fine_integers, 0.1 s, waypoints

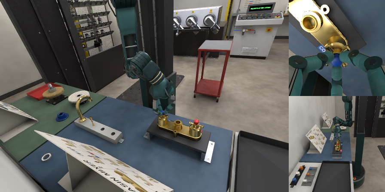R 169 224 158, 0 0 -100, 46 -89 0, 14, tips 0 -15 152, 12 7 152, -15 9 152. Base. Camera 584 503 568, -62 -56 -54, -62 78 -10
16943,22387,15843,-30473,-7504,-87,1417,0,-1461,15206,1206,696,15239,-1526,881,15177,0,0,0

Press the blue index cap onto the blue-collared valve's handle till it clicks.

16938,22382,15942,-30443,-7706,-51,1476,0,-1566,15207,1309,698,15241,-1619,877,15174,-15,0,-10
